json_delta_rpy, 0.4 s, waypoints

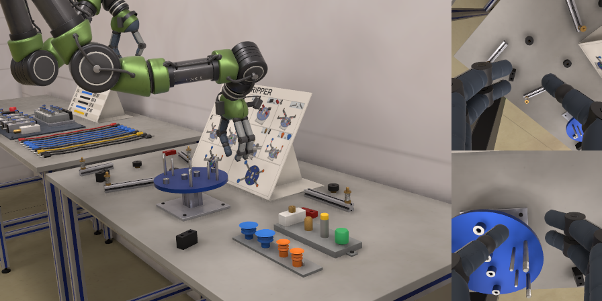R 566 -177 142, 0 -1 -100, 26 -97 1, 36, tips 0 -27 145, 12 26 147, -12 26 147. L 427 354 347, 0 0 -100, 82 -57 0, 30, tips 0 24 145, 12 -23 146, -12 -23 147. Base. Camera 77 -1426 490, 34 91 -25, 93 -36 -5

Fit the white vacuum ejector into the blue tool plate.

{"right": {"position": {"x": 1.3, "y": -4.7, "z": -1.4}, "rotation": {"roll": 0.3, "pitch": 0.1, "yaw": 0.0}, "thumb": {"thumb_x": 0.0, "thumb_y": -0.1, "thumb_z": -0.5}, "index": {"index_x": 0.0, "index_y": -0.1, "index_z": 0.1}, "middle": {"middle_x": 0.0, "middle_y": -0.1, "middle_z": 0.1}}, "left": {"position": {"x": 1.0, "y": -5.9, "z": 1.3}, "rotation": {"roll": 0.3, "pitch": 0.1, "yaw": 0.0}, "thumb": {"thumb_x": 0.0, "thumb_y": 0.1, "thumb_z": -0.3}, "index": {"index_x": 0.0, "index_y": -0.3, "index_z": 0.1}, "middle": {"middle_x": 0.0, "middle_y": 0.1, "middle_z": 0.0}}, "base": {"forward": 21.1, "left": -77.3, "turn_left": -0.8}}
